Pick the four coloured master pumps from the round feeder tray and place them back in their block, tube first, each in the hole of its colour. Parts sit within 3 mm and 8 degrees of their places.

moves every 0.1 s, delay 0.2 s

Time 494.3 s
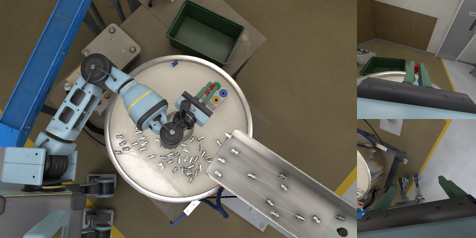C582 R471690133500600500495500400110e447673069 L532714305562519576577500437012e441709315

L501528500e501506500
L501531500e502506499
L500526500
L500519500
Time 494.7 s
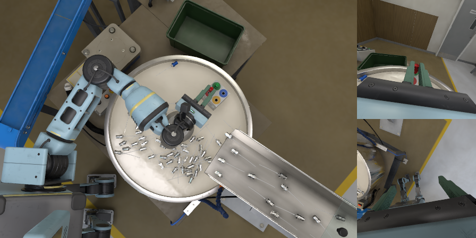C582 R471690133500600500495500400110e447673069 L532726305562519576577500437012e441712315

L500514500
L500510500
L500505500
hold
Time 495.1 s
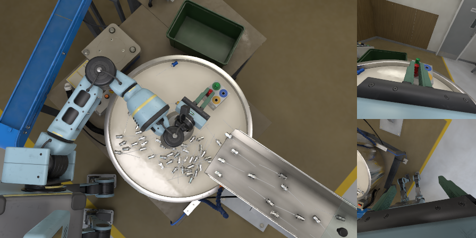C582 R471690133500600500495500400110e447673069 L532733305562520576577500437012e442714315

hold
L500501500500500500510
L500501500500500500508
hold
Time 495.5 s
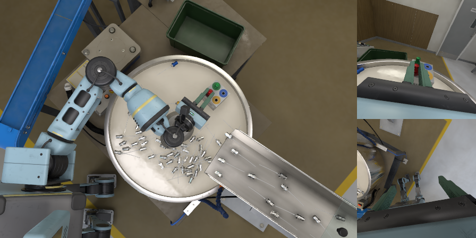C582 R471690133500600500495500400110e447673069 L532733305562519576577500437020e442714315

hold
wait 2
L500493500
L499486501499500501500
L496484507495501506500
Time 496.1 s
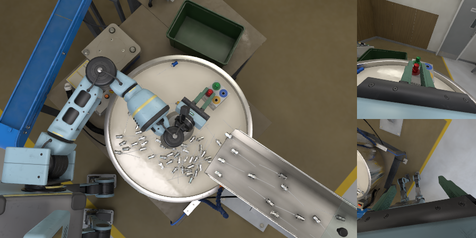C582 R471690133500600500495500400110e447673069 L532733305562519576577500437020e442714315

L492486514490502511500
L487495521484503517500
L484506525480504521500
L482510527478504523500
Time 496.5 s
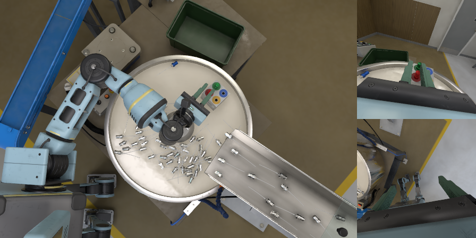C582 R471690133500600500495500400110e447673069 L530727309560535572576502435020e435711319

L481511526478504524500
L480512526477504524500
L479514525477504523500e495494501
L478515524478505523500
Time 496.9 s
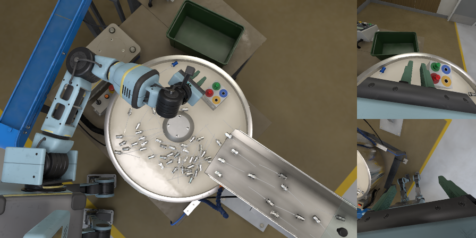C582 R471690133500600500495500400110e447673069 L522731321545574550571506429020e428710321

L478516524478505523500
L479518523479504523500
L481517522481504521500
L482516520483503519500
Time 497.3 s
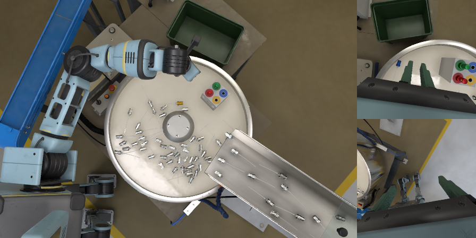C582 R471690133500600500495500400110e447672069 L512738332517597518564504423020e431708320

L484514517485503517500
L489513512489502513500
L494514506494501507500
L497511502497500504500
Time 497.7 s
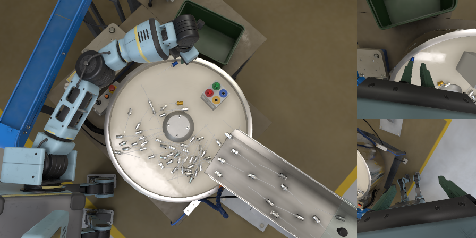C582 R471690133500600500495500400110e447672069 L505744340490599493559500419020e443707314

L499504501
hold
L500500501
hold
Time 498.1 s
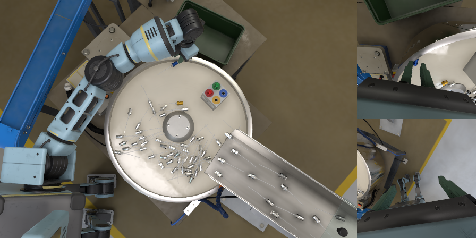C582 R471690133500600500495500400110e447672069 L504748341484598488559500419020e445707313

L498501499500500500493
L495501496500501500500
L490502494500502500500
L484504490500502500500
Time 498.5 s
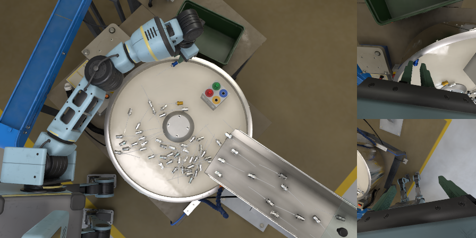C582 R471690133500600500495500400110e447672069 L503748340484598489558500419013e443708314

L482507489500502500500
L487510491
L493512495
L498513498500500500500
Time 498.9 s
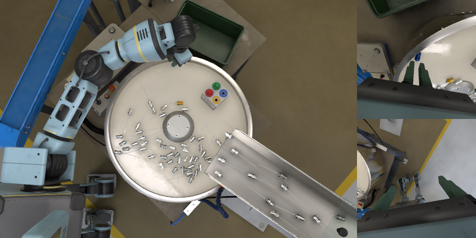C582 R471690133500600500495500400110e447672069 L497751337484598490556500417013e433711320

L499513500
L500511500
L500507500
hold
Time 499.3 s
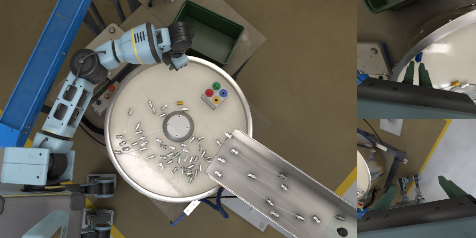C582 R471690133500600500495500400110e447672069 L496756336484598490556500417013e431713320

hold
hold
L500500500500500500487
hold
hold
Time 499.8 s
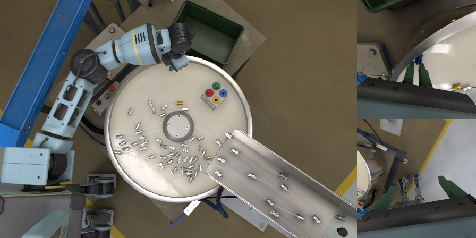C582 R471690133500600500495500400110e447672069 L496757336484598489556500417013e431713320

hold
hold
hold
L499498496
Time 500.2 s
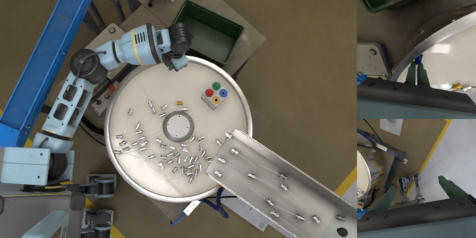C582 R471690133500600500495500400110e447672069 L496757336484598490556500417006e431713320

L498497491
L498499489
L498502489
hold
